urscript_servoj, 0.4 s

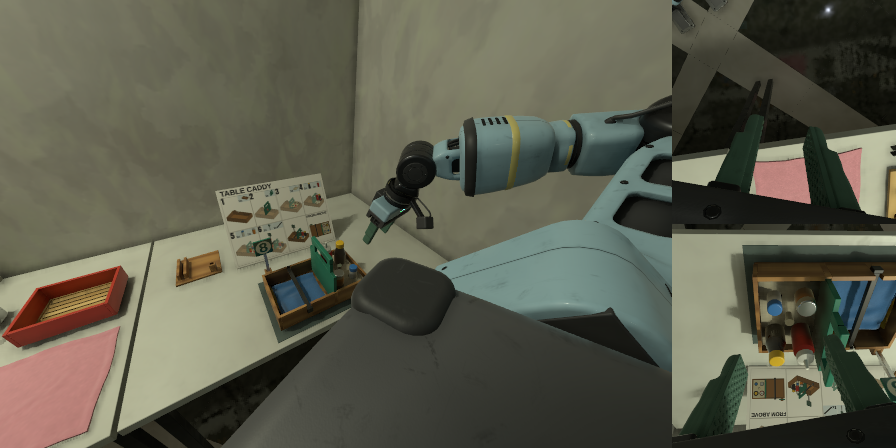R joints 45 122 -42 131 100 -57 28, 288 -494 281, 34 -4 -94, 12 99 0, 61. L joints 94 61 -75 111 93 -102 6, 407 322 267, 0 0 -100, 69 73 0, 33. Torso joints 518. Base. Head -50 33. Camera 67 -68 613, 54 -64 -55, -77 -64 0
servoj([0.7910, 2.1275, -0.7371, 2.2804, 1.7372, -0.9874, 0.4894]) # right
rq_move(114) # right
servoj([1.6473, 1.0711, -1.3076, 1.9335, 1.6227, -1.7843, 0.1071]) # left
rq_move(179) # left
set_torso([0.518])
set_base([0.000, 0.000, 0.0000])
set_head([-0.8728, 0.5768])

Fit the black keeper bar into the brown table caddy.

halt
